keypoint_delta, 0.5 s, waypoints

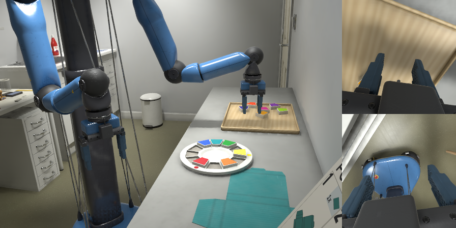R -211 386 767, 0 100 0, -83 0 -55, 94. L 313 408 1183, -1 100 0, -99 -1 14, 49. Camera 474, -2 32 95, 100 6 0

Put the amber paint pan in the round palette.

R500500500 L567501576509501461495500544
